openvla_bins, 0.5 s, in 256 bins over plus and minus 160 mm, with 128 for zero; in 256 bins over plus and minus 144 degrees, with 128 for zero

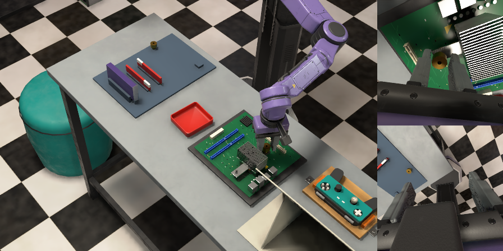R -255 -606 1807, 0 64 77, -27 -74 62, 94. L 235 63 1588, 0 64 77, -99 12 -10, 32. Base. Camera 1325, 0 -64 -76

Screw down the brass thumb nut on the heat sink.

128 128 128 128 128 128 255 129 128 129 128 96 90 86 128 128 128
